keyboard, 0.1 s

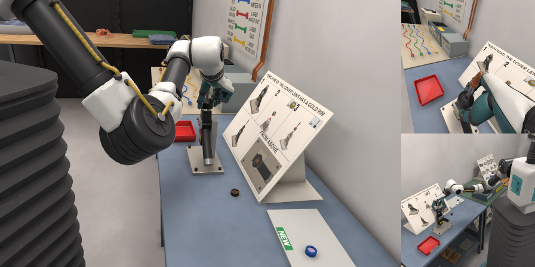R 40 305 852, -26 93 26, 71 0 70, 43, tips 15 18 124, 24 76 125, 6 75 126, -10 41 64, -22 40 58. Base. Camera 507, 3 43 90, 100 -6 0

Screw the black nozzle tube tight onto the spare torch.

> r1 q4 x1
